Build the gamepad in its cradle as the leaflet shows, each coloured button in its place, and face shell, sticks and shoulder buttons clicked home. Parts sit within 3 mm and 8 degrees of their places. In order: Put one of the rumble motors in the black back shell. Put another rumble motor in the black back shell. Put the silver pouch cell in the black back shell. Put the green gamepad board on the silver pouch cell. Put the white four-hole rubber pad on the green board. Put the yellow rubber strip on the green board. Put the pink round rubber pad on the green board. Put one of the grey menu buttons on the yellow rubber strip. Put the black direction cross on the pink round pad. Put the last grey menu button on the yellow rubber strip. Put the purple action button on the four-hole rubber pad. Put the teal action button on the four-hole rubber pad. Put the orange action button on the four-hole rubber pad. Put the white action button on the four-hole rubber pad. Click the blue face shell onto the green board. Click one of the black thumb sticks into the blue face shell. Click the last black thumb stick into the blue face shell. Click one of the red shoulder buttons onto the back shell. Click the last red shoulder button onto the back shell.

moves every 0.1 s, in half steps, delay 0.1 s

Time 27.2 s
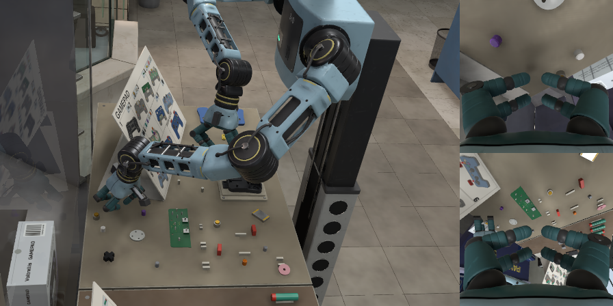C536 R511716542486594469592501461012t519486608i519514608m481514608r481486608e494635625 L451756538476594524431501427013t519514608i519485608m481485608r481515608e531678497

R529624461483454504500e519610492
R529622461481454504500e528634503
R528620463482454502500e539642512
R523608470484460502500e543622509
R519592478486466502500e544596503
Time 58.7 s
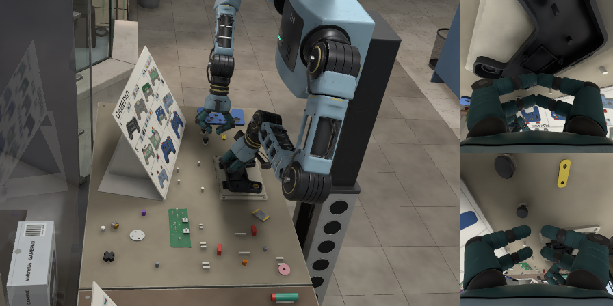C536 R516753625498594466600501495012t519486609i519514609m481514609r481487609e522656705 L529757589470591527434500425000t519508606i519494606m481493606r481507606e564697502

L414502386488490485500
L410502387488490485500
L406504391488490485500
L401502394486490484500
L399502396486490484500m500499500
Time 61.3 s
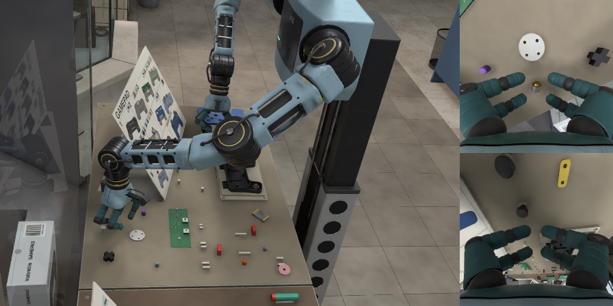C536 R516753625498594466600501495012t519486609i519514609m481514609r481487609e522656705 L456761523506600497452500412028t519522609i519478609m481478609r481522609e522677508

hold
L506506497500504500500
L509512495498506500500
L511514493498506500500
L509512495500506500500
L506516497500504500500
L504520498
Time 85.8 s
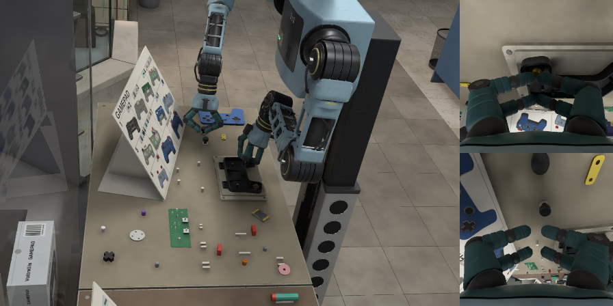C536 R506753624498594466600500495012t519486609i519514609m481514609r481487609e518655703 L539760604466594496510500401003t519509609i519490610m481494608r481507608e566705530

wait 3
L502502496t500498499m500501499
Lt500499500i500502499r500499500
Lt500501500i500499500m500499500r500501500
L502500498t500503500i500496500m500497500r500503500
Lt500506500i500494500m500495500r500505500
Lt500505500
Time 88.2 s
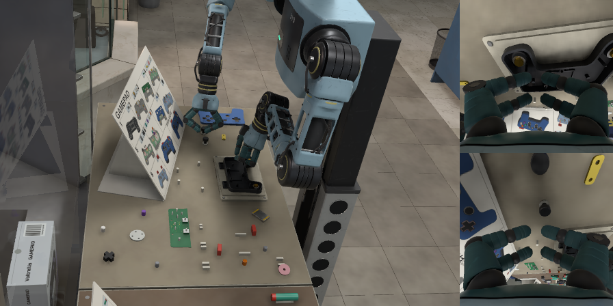C536 R506753624498594466600501495012t519486609i519514609m481514609r481487609e518654703 L535757596470595502493500400016t519516610i519484610m481484610r481516610e562702517

R502486498 L459500421497548490500
R502482496 L459500421497548490500
R505486494500502500500 L456502423497548490500
R508492487500504500500 L455502420495548489500
R518498468498508500500 L455502420495548489500
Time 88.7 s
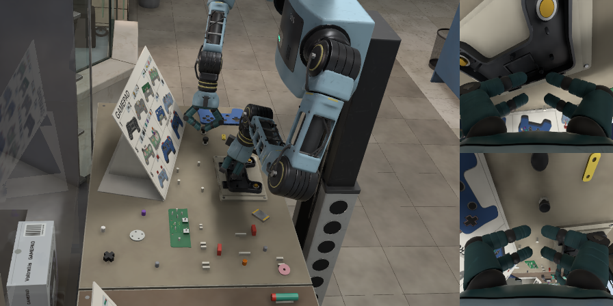C536 R506750624498594466600501494012t519486609i519514609m481514609r481487609e518654704 L527758580479597509460500409023t519520610i519480610m481480610r481520610e554694500

R528502445496512502500 L455502420495548491500
R544504416494520501500 L455500420493546491500
R556508394494526501500t500494500i500506500m500506500r500494500 L455500418493546491500
R564508376492530501500t500487502i500513502m500513502r500487502 L457502419493548491500
R565508369492532503500 L457502419493548493500
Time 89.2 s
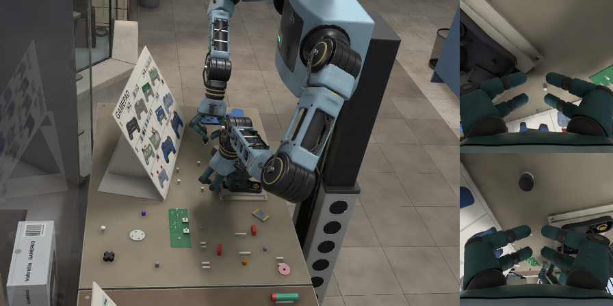C536 R512751612494593464599500485014t519484609i519515609m481515609r481486609e516662698 L518758566488599510434500425023t519520610i519480610m481480610r481520610e550685490

R568508367490532503500r500491502 L457504421491548493500
R568508367489532505500 L457504421491548493500
R569508367489532505500e520598381 L457504421491548495500
R567508369491534505500 L455502420491548495500
R569508369491534505500 L456502423490548497500
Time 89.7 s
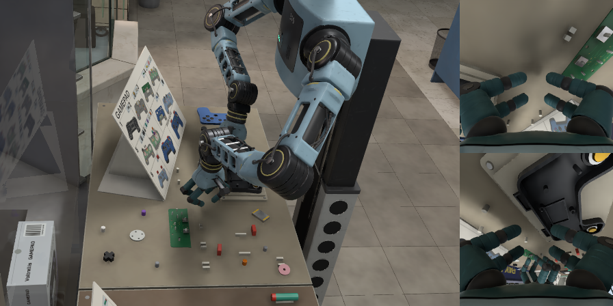C536 R526754582483591461592500461037t519473611i519527611m481527611r481473611e517686673 L508759547497600507411500455023t519520610i519480610m481480610r481520610e546675482

R569508369491532505500 L458500425490546497500
R571508371491532505500 L463500433490542497500
R571506373491532505500 L468498442490536499500
R565506387493528505500 L478498459492526499500
R557504402494524503500 L487498474496516500500
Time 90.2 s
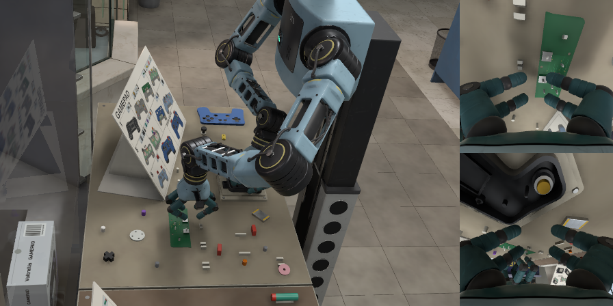C536 R540756555471588462580500441038t519473611i519527611m481527611r481473611e531699646 L500760532500600501401500484023t519520610i519480610m481480610r481520610e544670480

R542502428496518504500 L493500489498508500500
R528500453496512502500 L496504498
R515502476e533504476 L500504502
R507504491e527506493 L502504502
R504506498500500500500
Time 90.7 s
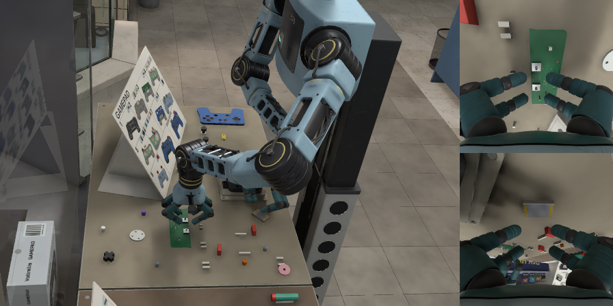C536 R546756543466587463574500432038t519473611i519527611m481527611r481473611e540701635 L499760530500600500401500489023t519520610i519480610m481480610r481520610e543670480

R504506502
L502500500
R502502502
hold
hold
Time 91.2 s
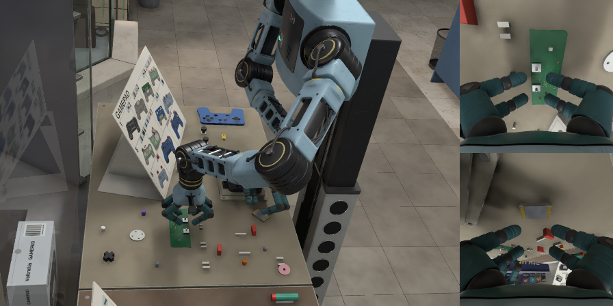C536 R547758543466587463574500432038t519473611i519527611m481527611r481473611e541701635 L499761530500600500401500489023t519520610i519480610m481480610r481520610e544670480

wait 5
R500500504 L501498506
hold
hold
hold
R502498502
hold
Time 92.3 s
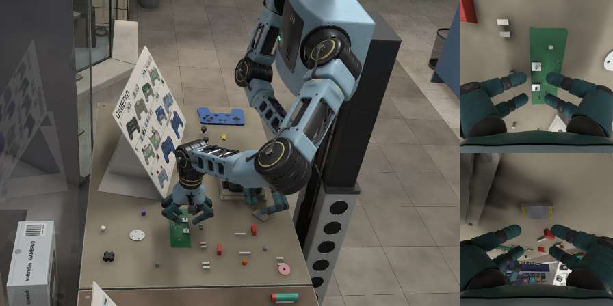C536 R546758543466587463574500432038t519473611i519527611m481527611r481473611e541701636 L499761530500600500401500489023t519520610i519480610m481480610r481520610e543670480

hold
R502506502
R502514500
R502520500500502502500
R502522500
R502520500
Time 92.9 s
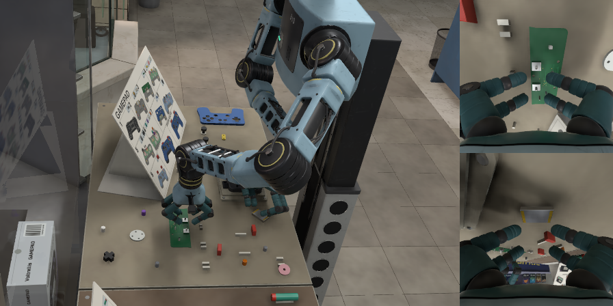C536 R546760543465586464573501432038t519473611i519527611m481527611r481473611e542701635 L499761530500600500401500489023t519520610i519480610m481480610r481520610e543670480

R502518500e516504500
R502514502e520506502
R502510502e520506504
Re514504504
hold
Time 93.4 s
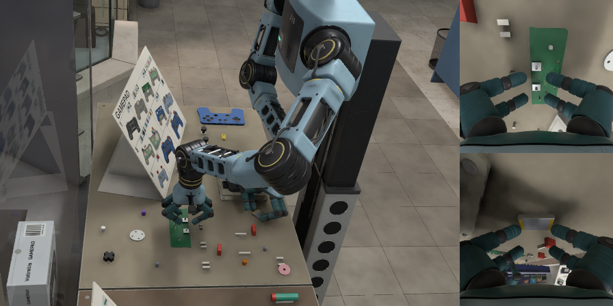C536 R546763542465586464573501432038t519473611i519527611m481527611r481473611e545702635 L499761530500600500401500489023t519520610i519480610m481480610r481520610e543670480

hold
Rt500503498i500497498m500497498r500503498
hold
Rt500503498i500497498m500497498
R502500502t500504499i500496499m500496499r500503499
Rt500504500i500496500m500496500r500504500
Rt500501499i500498499m500498499r500502499
Rt500504497i500494497m500495497r500505497
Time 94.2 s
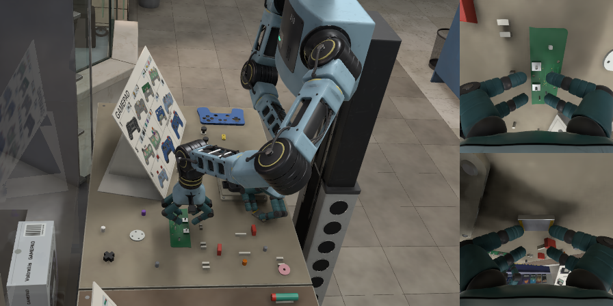C536 R546763543465586464573501432031t519477610i519524610m481521609r481478610e545702636 L499761530500600500401500489023t519520610i519480610m481480610r481520610e543670480

Rt500506496i500490494m500492495r500508495
Rt500507496i500489494m500492495r500508495
Rt500508496i500488494m500493497
R502498502m500497499
R502494502r500501500
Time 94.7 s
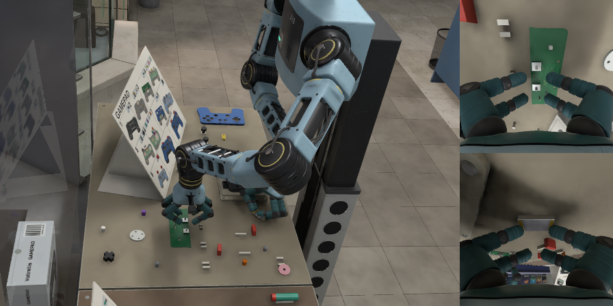C536 R546763542465586464573501432031t519477609i519523609m481512604r481486604e545702636 L499761530500600500401500489023t519520610i519480610m481480610r481520610e543670480

R502488502
R499478506500502500500
R494464513500506500500
R486458531500514500500
R478458552500522500500
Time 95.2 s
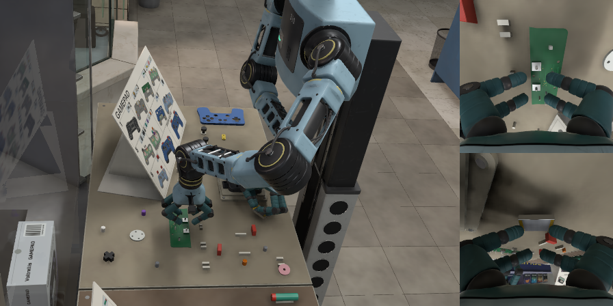C536 R546759544465586464572500430031t519477609i519524610m481512604r481486604e545702636 L499761530500600500401500489023t519520610i519480610m481480610r481520610e543670480

R470466571500532500500
R462478590500542500500
R458488602500548500500m500501501
R453496609500550502500
R453500611500550502500t500507497r500499501
